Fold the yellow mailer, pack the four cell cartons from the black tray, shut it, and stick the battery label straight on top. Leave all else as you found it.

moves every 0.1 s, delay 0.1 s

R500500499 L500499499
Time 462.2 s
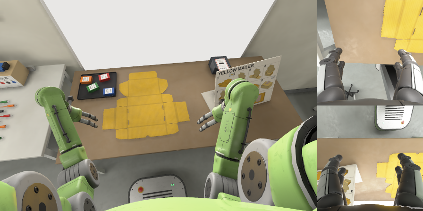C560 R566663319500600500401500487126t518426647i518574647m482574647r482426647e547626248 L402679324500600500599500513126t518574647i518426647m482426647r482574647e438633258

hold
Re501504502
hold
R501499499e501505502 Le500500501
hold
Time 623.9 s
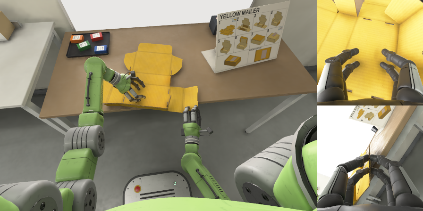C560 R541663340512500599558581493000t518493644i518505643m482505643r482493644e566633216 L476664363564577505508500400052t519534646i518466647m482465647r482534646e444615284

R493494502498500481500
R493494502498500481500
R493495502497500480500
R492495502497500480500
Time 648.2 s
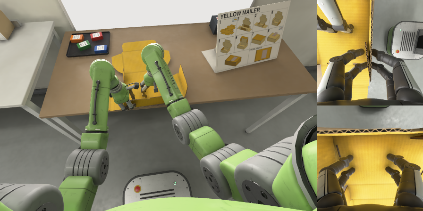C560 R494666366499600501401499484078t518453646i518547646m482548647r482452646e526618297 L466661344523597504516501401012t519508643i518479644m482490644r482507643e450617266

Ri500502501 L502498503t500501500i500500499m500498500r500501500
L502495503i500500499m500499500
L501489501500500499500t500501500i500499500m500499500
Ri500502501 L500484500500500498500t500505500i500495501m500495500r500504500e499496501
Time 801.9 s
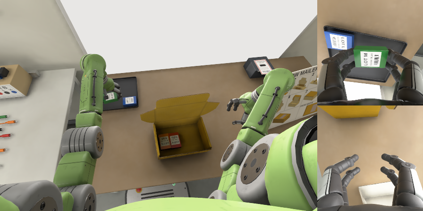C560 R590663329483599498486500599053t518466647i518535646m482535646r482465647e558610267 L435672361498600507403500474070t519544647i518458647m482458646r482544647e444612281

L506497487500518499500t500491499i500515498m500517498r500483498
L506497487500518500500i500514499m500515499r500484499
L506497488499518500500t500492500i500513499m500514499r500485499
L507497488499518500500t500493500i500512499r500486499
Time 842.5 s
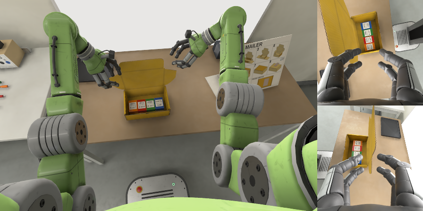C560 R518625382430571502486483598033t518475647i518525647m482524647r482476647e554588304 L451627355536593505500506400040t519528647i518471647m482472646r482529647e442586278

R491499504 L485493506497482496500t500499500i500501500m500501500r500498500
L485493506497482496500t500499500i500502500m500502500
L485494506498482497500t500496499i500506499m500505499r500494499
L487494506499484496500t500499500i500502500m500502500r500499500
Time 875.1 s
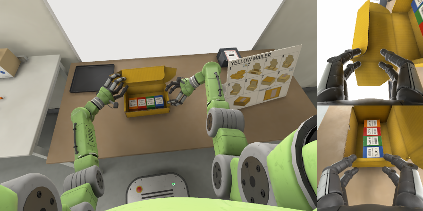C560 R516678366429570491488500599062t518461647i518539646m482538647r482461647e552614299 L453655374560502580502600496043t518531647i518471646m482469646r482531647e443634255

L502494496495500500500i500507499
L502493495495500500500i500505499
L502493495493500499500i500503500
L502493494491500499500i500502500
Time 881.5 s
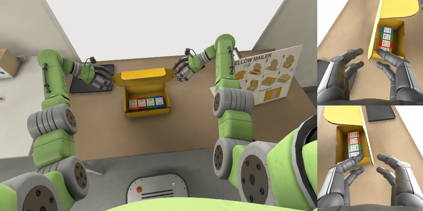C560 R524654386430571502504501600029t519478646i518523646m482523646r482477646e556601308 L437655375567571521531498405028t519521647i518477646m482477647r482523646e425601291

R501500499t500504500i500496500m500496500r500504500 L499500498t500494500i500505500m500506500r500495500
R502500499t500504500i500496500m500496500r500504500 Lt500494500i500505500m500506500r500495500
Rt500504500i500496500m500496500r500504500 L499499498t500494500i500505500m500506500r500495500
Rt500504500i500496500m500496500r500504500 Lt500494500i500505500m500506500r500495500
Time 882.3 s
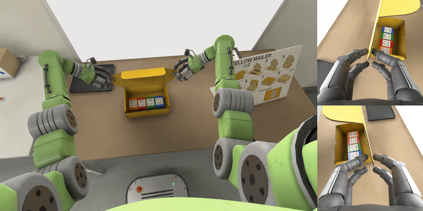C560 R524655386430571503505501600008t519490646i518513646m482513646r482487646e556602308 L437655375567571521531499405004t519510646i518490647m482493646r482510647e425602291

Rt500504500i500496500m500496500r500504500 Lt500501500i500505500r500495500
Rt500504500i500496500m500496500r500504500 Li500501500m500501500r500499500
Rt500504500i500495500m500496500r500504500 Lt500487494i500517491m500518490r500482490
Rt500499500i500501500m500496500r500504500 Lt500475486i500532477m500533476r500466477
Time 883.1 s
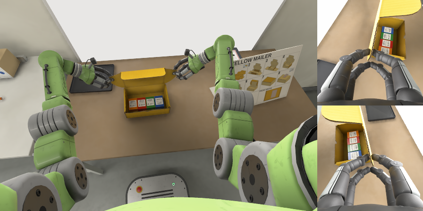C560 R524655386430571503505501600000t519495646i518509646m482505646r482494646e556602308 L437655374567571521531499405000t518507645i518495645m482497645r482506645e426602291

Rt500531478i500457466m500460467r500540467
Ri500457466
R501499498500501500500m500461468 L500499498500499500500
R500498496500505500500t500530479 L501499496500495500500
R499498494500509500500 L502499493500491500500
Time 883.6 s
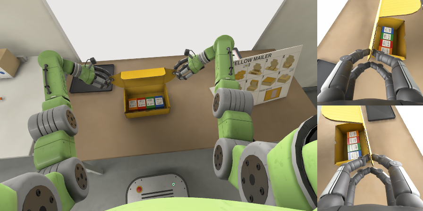C560 R524655386430571503505501600000t518496645i518508646m482504645r482495645e556602307 L437655374567571521532499405000t518507645i518495645m482497645r482506645e426602290

R499499492500510500500 L503498492500489500500
R498499491500512501500 L505499492501488500500
R496501489500515501500e494519471 L507500491500485500500
R495501488500517500500 L509501490500483500500
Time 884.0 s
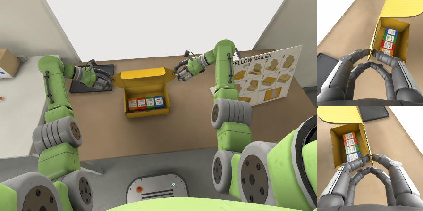C560 R523654384431571513519501598000t518496645i518508646m482504645r482495645e555606299 L437655372563571531546499411000t518507645i518495645m482497645r482506645e429607282

R494501488500516500500 L510500490500484499500
R493501489500514500500 L509499491500486499500
R493501489500512500500 L508500492500488500500
R494501490500512500500 L508500492500488500500
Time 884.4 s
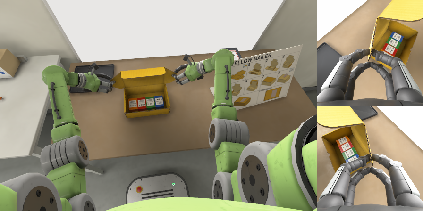C560 R522655380436571529542501591000t518497645i518509646m482504645r482495645e552613285 L439655369554571545565498424000t518507645i518495645m482497645r482506645e436612270

R494501491500513500500 L509500492500487500500
R493501490500513500500 L509500492501487500500
R494501490500512500500 L509500493501488500500
R494501491501511500500 L508500494500489500500
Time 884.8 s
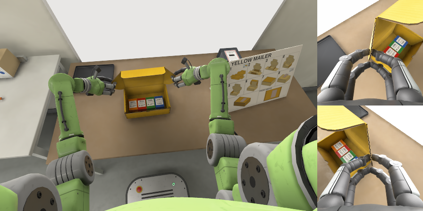C560 R521655377443571540558501581000t518497645i518509646m482504645r482495645e550616275 L442655366544571554578499438000t518507645i518495645m482497645r482506645e441615260

L506500497
hold
hold
L501500500
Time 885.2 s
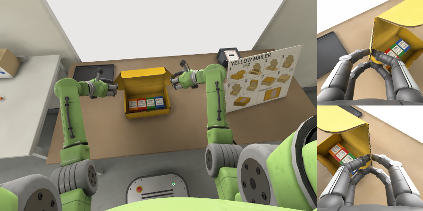C560 R520655376447571547566500575000t518497645i518509646m482504645r482495645e548617269 L443655365539571558584499446000t518507645i518495645m482497645r482506645e443616256

hold
R498501497499501500500 L504500497500498500500
R496501493499505500500 L509500493500492501500
R494501490500508500500 L514500489500488501500
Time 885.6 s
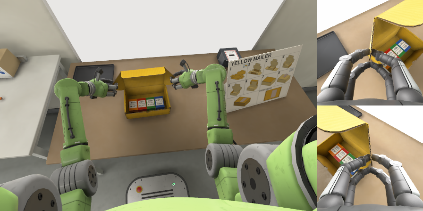C560 R519655375448571547568501574000t519497645i518509646m482504645r482495645e548617267 L444656364537571559586499449000t518507645i518495645m482497645r482506645e445616252

R493501487500508500500 L516500488500490500500
R492500488t500520488i500468481m500472482r500528482 L515501490500495500500t500481489i499529481m500529481r500471481
R493500492500498500500t500505498i500492497m500493497r500508497 L511501494501502500500t500495498i500508497m500508497r500492497
R494501495500493500500t500499500i500501500m500501500r500499500 L507501497501507500500t500501500i500499500m500499500r500501500
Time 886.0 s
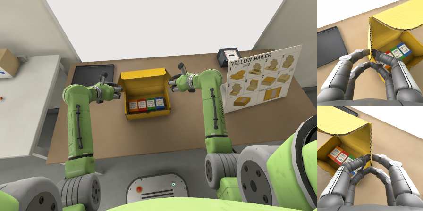C560 R517655371452571552574501567000t519496645i518509646m482505645r482495645e547618262 L449656361529572563591499459000t519507645i518495645m482496645r482506645e447617246

R495501496500491500500i500501500m500501500 L505501497500509500500i500499500r500501500
R496501495500490500500t499501499i500498500m500498499r500501499 L505501496499510500500t499499499i500501500m500501499r500499499
R498501494500488500500t500500499i500498499m500499499r500501499 L504501496500512500500t499499499i500501499m500501499r500499499
R499501494500486500500t500497499i500501499m500502499r500498499 L503501496500514500500t500503499i500499499m500498499r500502499
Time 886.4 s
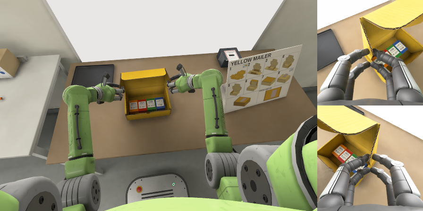C560 R516655369447571547567500574002t519494646i518512647m482507646r482493646e547618263 L451656360535571560587499450002t519509645i518491646m482494646r482508646e447617247

R498501494500485500500t500488500i500507499m500509500r500491500 L503500497500515499500t500511500i500490500m500488500r500510500
R498500495500487500500t499480500i500514499m500515501r500484501 L503499497500513499500t500520501i500483500m500481501r500516501
R499500497500492500500t500481501i500518498m500518501r500482501 L502499498500508500500i500480499m500481501r500517501
Rt500490501i500516499r500487501 Lt500507501i500483499
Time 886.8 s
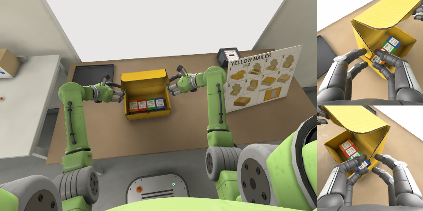C560 R515656367439571536551500586022t518482646i518520646m482514646r482485645e548617267 L452656358547571553575499434024t519521646i518481646m482485646r482516646e445616251

Ri500511499 Li500489499
Li500495500
Ri500501500m500502500 Li500499500
Ri500498501 Li500503501
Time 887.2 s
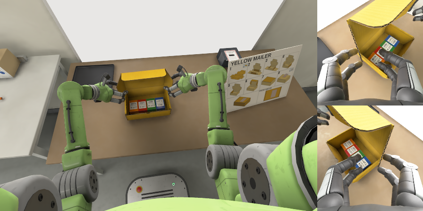C560 R515656367438571535549500587050t518472647i518538645m482527646r482473646e548617268 L452656358548571551574499432049t518528647i518463645m482473646r482528646e445616252

Ri500496501 L500500500i500505501
R499500499i500494501 Li500506501
Ri500493501 Li500507501
Ri500492500 L501500499i500507501
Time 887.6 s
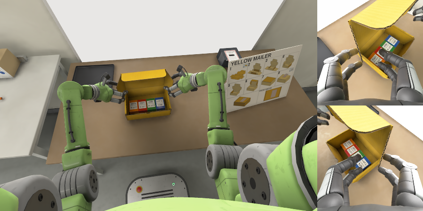C560 R515656367438571535549500587048t518472647i518536646m482528646r482473646e548617268 L452656358548571551574499432046t518528647i518465646m482472646r482528646e445616252

Ri500493500 Li500507500
Ri500493500 Li500507500
Ri500494500
Ri500494500 Li500505500
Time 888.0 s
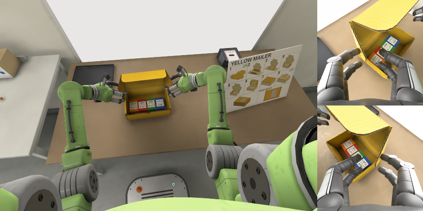C560 R515656367438571535549500587043t518472647i518531647m482528646r482473646e548617268 L452656358548571551574499432041t518528647i518470647m482472646r482528646e445616252

hold
Li500504499
hold
hold
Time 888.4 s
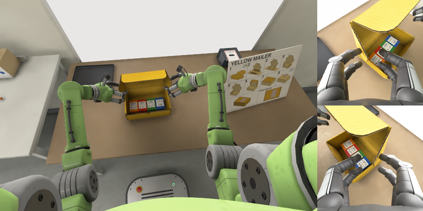C560 R515656367438571535549500587040t518472647i518529647m482528646r482473646e548617268 L452656358548571551574499432039t518528647i518473647m482472646r482528646e445616252

Ri500497499
R500500499500497500500t500498500i500500499m500502500r500497500 L500499499500502500500t500502500i500500499m500498500r500502500
R501500499500491500500 L501499497500508500500
R501500498500486500500t500496500i500502499m500504500r500496500 L501500495500513500500t500504500i500497499m500496500r500504500
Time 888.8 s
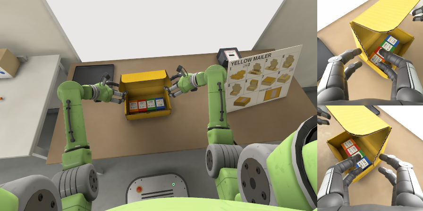C560 R515656367437571531544500590043t518471647i518530646m482529646r482471646e549616271 L453656358550571549571499429042t518529647i518471646m482471646r482529646e444616254

R501500498500484500500i500502500 L501500495500515500500
R501500498500483500500m500501500r500499500 L501500495500515500500t500501500
R501500498500484500500 L500500496500515500500i500502500
R500500498500485500500t500502500i500497500m500498500r500502500 L500500498500515500500t500498500m500502500r500498500
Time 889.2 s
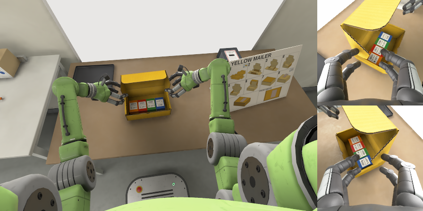C560 R515656366431571516523500597050t518468647i518534647m482531646r482469646e550614279 L453657356559571537554499416049t518531647i518466646m482468646r482532646e441614259

R500500498499485500500t500506499i500490499m500492499r500508499 L500500499500515500500t500494499i500509499m500508499r500492499
R500500499499484500500t500507498i500489498m500491498r500509498 L500500499500515500500t500493498i500512498m500511498r500489498
R500501499500483500500t500499500i500497500m500501500r500499500 L500501499500517500500t500501500i500503500m500499500r500501500
R500501499500484500500t500497501i500501501 L500501499500516500500i500499501m500495501
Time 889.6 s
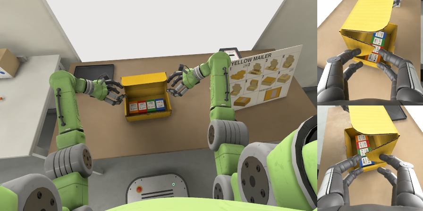C560 R516657365429571502504501600038t518474645i518527645m482524645r482476645e551612286 L453657355566571526537499407037t518526645i518473645m482476645r482524645e439612265

L500501499500510500500i500497502
R499500498500497499500i500503502m500502501 Li500497502r500502501
Ri500503501
Ri500503501 Li500497501
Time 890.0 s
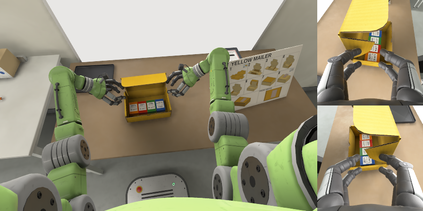C560 R516657365430571494493501600043t518470647i518529647m482530646r482470646e552609291 L452657355568571518526499403042t518530646i518472646m482470646r482530646e436610271

Li500497501
R500503497 L501501497
R501507490 L501505490
R502509484500500500500t500501500i500499500m500499500r500501500 L501508485t500499500i500502500m500501500r500498500
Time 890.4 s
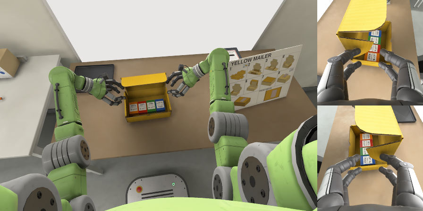C560 R516658364430571494493501600044t518470647i518530647m482530647r482470646e552609291 L452658354568571518526499403044t518530646i518470647m482470646r482530647e437610271

R502509485 L502509485t500495499i500509498m500507499r500492498
R502509488m500499500 L502509488t500490498i500516496m500514497r500486496
R501509490t500506499i500490498m500491498r500509499 L502508491t500500501i500501500m500500501r500501501
R500509491t500512497i500481495m500482495r500517496 L502508492t500502501m500496501r500504501
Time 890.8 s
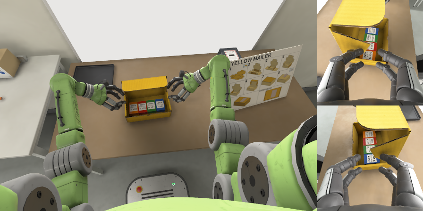C560 R517662359430571494493501600040t518472646i518529646m482527646r482473646e552612286 L453662349568571518526499403028t518523646i518480645m482479645r482521645e438613266

R500509492t500520493i500472490m500473490r500527490 L501509492i500492502r500506502
R501509493t500497501i500504502m500505502r500495502 L501510491t500499500m500499500r500501500
R501509493i500515505 L501510492t500499500
R502510493t500489504i500520507m500515506r500485506 L502510492i500501500r500499500
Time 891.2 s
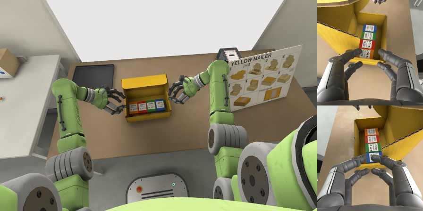C560 R517666356430571494493501600026t518478645i518519645m482519645r482480645e552614283 L454666346568571517526499403037t518526647i518473647m482473646r482526646e439615263

R502512493t500497501i500513503r500495501 L502511493t500494498i500510498m500509498r500491498
R501513494r500499500 L501512494t500488496i500518494m500517495r500483495
R501512495 L500512494t500501501i500500501m500500501r500501501
R500509496i500501500 L500510495i500493502
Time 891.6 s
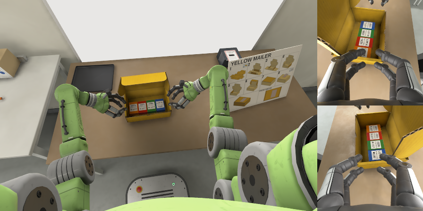C560 R518671354430571494493501600040t518475646i518531648m482525647r482475647e551616282 L454670344568571518526499403017t518518644i518484643m482484644r482515644e439616261

R500505497i500496499 Lt500507502m500491503
Ri500494499
hold
hold
